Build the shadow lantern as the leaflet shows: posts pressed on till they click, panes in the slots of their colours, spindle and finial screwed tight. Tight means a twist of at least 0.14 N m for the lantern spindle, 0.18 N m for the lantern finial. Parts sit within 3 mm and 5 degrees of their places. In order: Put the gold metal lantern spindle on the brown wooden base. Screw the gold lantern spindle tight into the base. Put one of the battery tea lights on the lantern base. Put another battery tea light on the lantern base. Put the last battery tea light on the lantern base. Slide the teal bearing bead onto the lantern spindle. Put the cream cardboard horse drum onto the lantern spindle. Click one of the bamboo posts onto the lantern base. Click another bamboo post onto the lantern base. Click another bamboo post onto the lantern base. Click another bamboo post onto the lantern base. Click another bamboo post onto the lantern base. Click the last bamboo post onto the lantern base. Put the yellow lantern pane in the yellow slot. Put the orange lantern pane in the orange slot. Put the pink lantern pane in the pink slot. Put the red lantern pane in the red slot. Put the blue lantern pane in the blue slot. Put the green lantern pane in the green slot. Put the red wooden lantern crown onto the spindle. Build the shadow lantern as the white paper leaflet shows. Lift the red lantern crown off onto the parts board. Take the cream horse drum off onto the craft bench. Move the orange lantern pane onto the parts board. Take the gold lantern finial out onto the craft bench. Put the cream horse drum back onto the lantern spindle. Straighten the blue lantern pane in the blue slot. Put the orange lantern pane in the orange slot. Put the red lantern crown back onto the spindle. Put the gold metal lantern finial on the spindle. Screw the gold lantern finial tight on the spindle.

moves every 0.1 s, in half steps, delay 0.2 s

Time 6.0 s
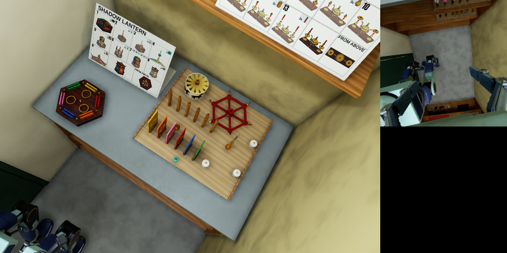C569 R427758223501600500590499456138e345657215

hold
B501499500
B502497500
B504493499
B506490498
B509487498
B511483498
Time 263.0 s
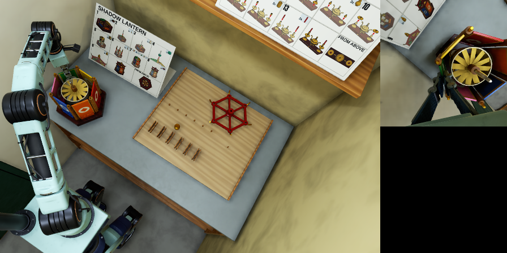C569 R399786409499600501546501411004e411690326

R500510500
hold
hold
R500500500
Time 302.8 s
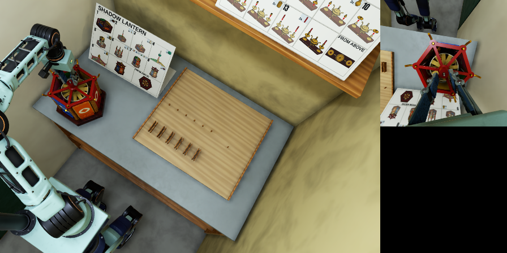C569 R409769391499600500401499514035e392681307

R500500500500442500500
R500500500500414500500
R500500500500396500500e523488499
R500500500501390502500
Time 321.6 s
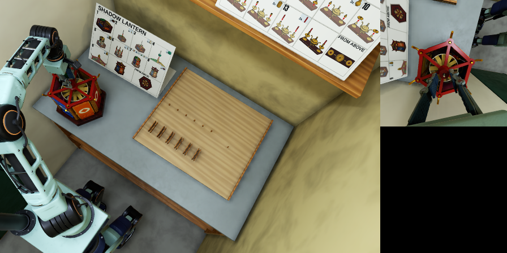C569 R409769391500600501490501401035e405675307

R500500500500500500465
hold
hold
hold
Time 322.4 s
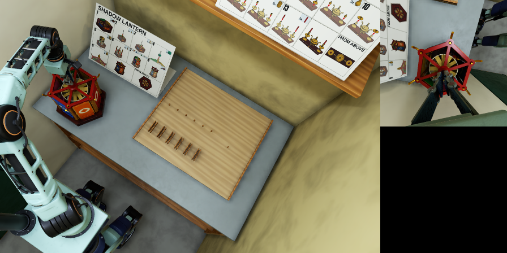C569 R409769391500600500490500401005e405675307

R498500501500544500500
R498500501500552500500
R498500501499548498500
R498500501500530500500
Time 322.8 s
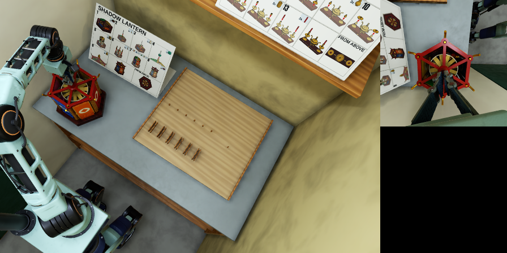C569 R409769391500600500464500407005e403675307

R498500501500512500500
hold
hold
R498500501500524500500
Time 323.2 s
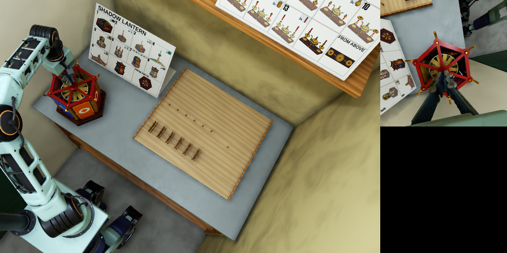C569 R409769391500600500451500413005e402676307

R500500503500548500500
R500500503502552499500
R500500503502546499500
R501500502502526499500
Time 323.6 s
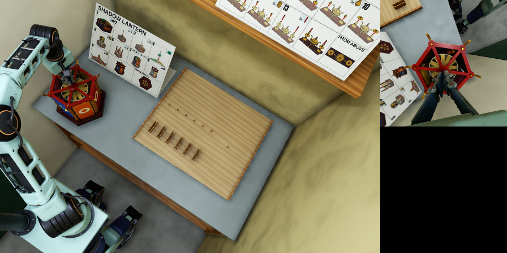C569 R408769391500600500429500429005e400677307

R501500502500508500500
hold
hold
R501500502500500500529
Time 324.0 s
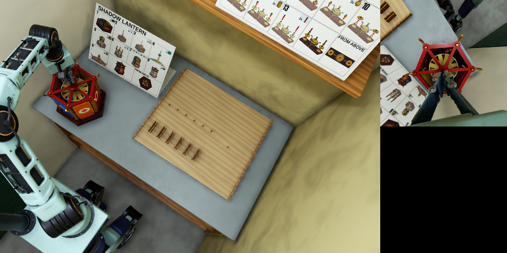C569 R408769391500600500421500438005e399677307

hold
hold
hold
hold
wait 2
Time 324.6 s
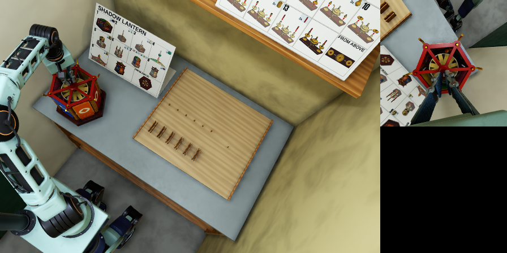C569 R409769392500600500421500439023e399677307

hold
R500500500501478502500
R500502500501442502500
R502500499500412500500e514494498
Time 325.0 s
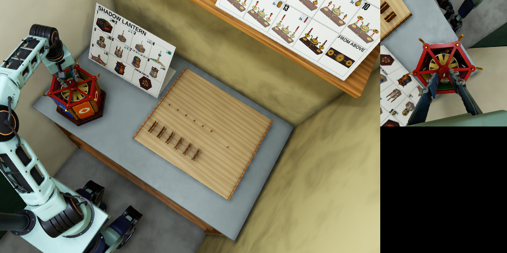C569 R409769392500600500423500437035e400677307

R502500499500398500500
R499500498501390502500
R502500499501386502500
R500500500498388501500
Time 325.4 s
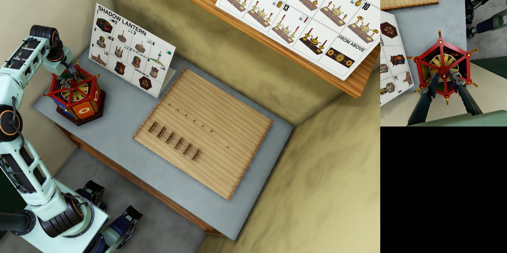C569 R409770391500600500481500402035e405675307

R501500502498388501500
R501500502500388500500
R500500500500386500500
R500500500498386501500
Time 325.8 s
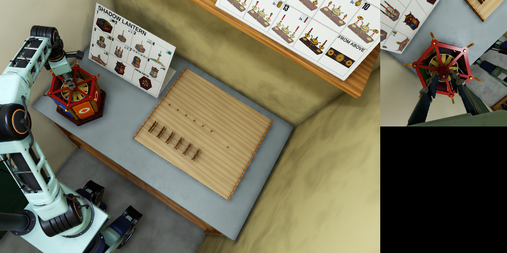C569 R409770391500600500562500421035e411674308

R501500502498386501500e518498503
R500500500500396503500
R499500498500412503500
R500500500500442500500
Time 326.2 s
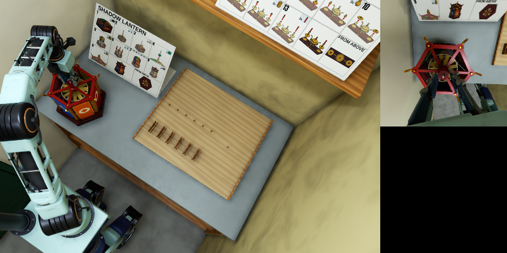C569 R409769392500600499600500497035e415673308

R500500500500474500500
R500500500500494500500
hold
hold
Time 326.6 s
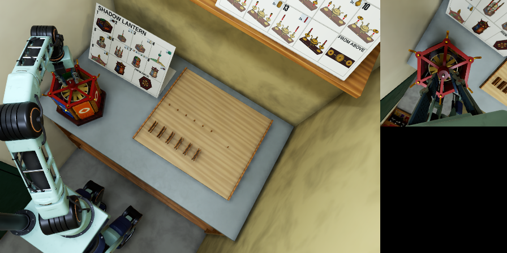C569 R409769391500600499595500532035e417673309

R498500501500500500465
hold
hold
hold
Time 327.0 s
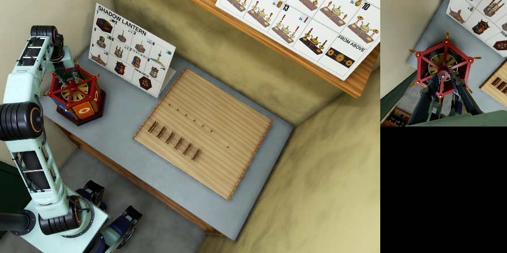C569 R409769392500600499595500532026e417673309

hold
R503500500
R503500500500520500500
R503500500502556499500
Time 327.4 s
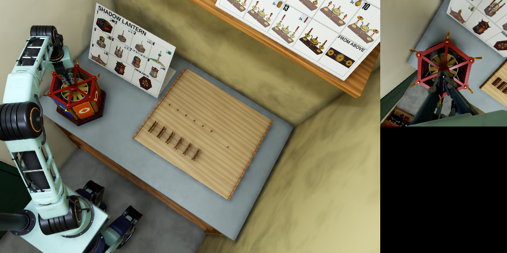C569 R408769392500600499595500532005e417673309

R503500500500586497500
R502500499500602497500
R503500500502608499500
R502500499500608500500
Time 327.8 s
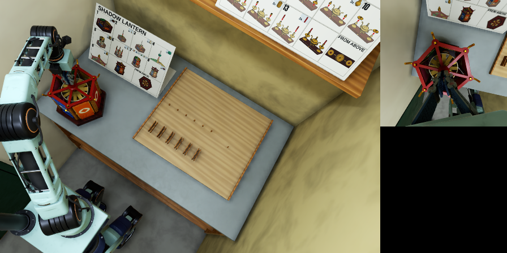C569 R409770391500600500597500475005e414673308

R502500499499608498500e472506498
R500500500500608497500
R500500500500600497500
R500500500500580500500
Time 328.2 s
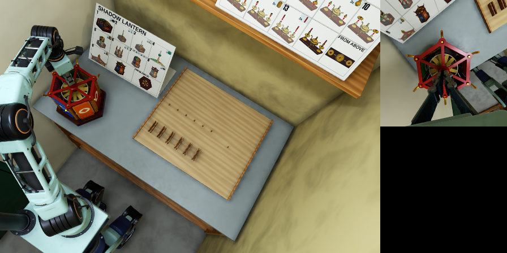C569 R409770391500600500546500411005e409674307

R500500500500564500500
R498500501500550500500
R498500501499536498500
R498500501500516500500
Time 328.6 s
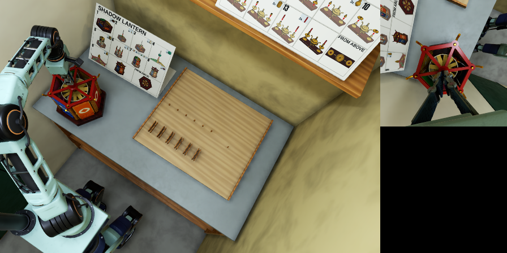C569 R409770391500600500497500400005e406675307

hold
hold
R498500501500524500500
R498500501502548499500
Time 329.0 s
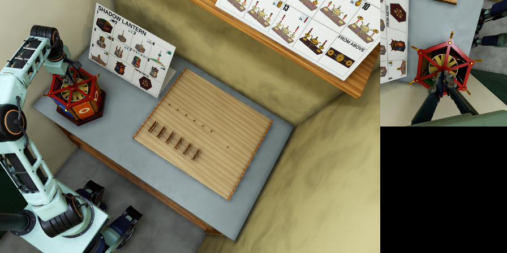C569 R409770391500600500489500401005e405675307

R498498501502552499500
R500498503500544500500
R500498503500526500500
hold
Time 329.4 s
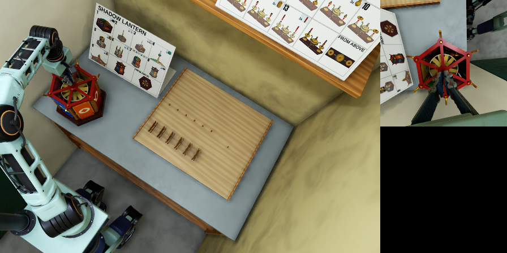C569 R409770391500600500456500410005e403676307

hold
R500498503502524499500
R501498504502548499500e482506500
R503498503502552499500
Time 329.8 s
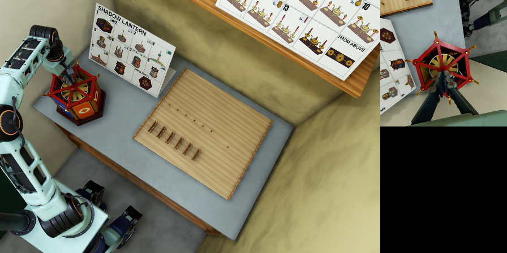C569 R408770391500600500445500416005e402676307

R503498503502544499500
R503498503500528500500
hold
hold
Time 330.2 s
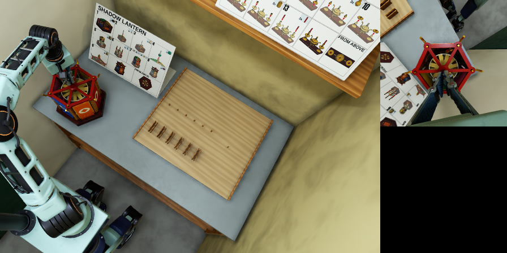C569 R408770391500600500422500438005e399677307

R503498503503500500529
hold
hold
hold
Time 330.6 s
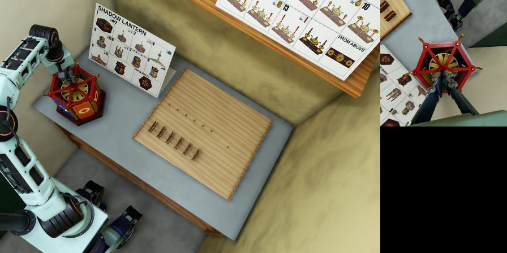C569 R409769392500600501421500438018e399677307

hold
hold
R502500499500494500500
R502500499500462500500
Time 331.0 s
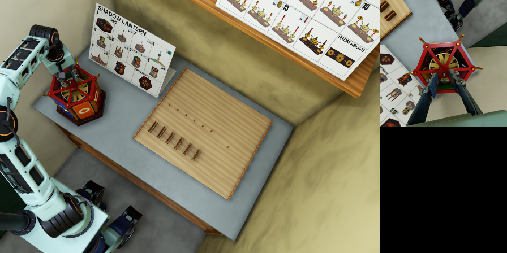C569 R409769392500600501421501438035e399677307

R502500499500426500500
R500500500500402500500
R500500500500392500500
R500500500498388501500
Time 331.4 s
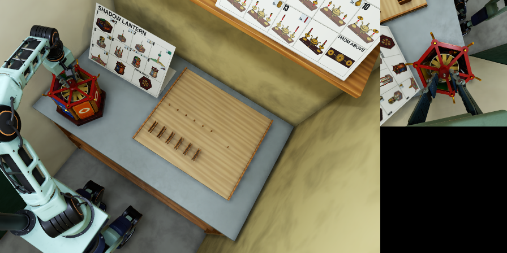C569 R409769391500600501460501408035e403675307

R502500499498386501500
R502500499500386503500e521496500
R500500500500388503500
R500500500501388502500
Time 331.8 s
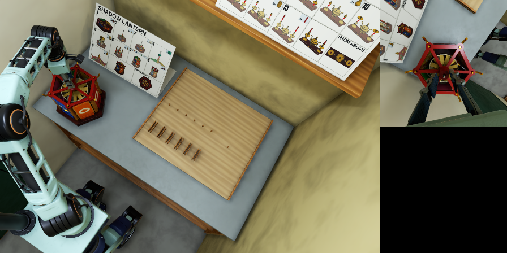C569 R409769391499600500544500410035e409674307

R501500502500386500500
R500500500498386501500
R498500501498392501500
R500500500500406500500
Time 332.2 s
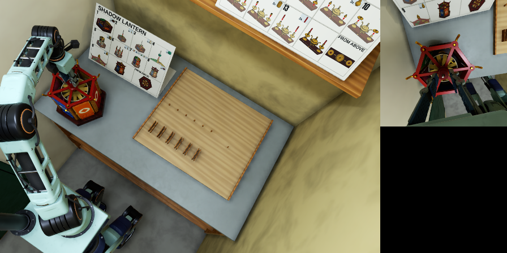C569 R409769392499600499597500476035e414673308

R500500500501424502500
R500500500498458501500
R500500500500486500500
R500500500500498500500
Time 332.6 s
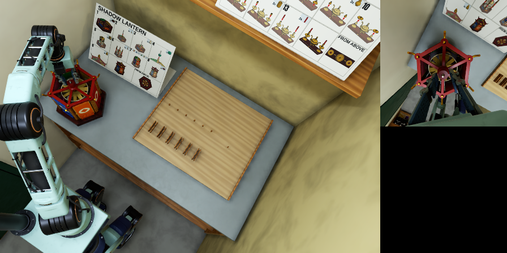C569 R409769392500600499595501531035e417673309

hold
hold
R500500500500500500465
hold
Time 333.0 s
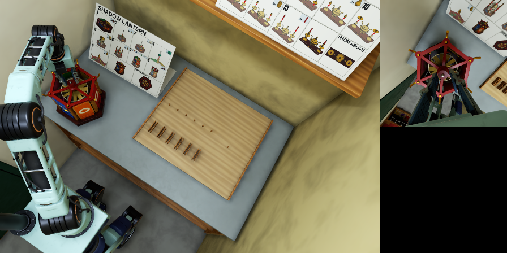C569 R409769392500600499595501532035e418673309

hold
hold
hold
hold
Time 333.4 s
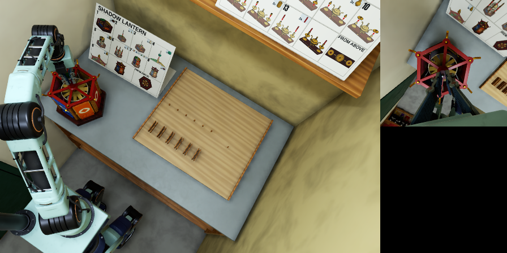C569 R409769391499600499595501532005e417673309

R504500502500508500500
R504500502502538499500
R504500499502572499500
R504500499500596497500
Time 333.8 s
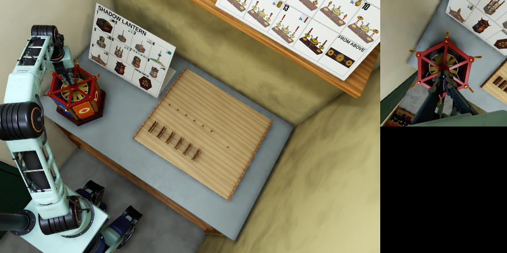C569 R409769391499600499598501521005e417673309

R503500500500606497500e473502497
R503500500500610497500
R503500500500612497500
R502502499500610500500
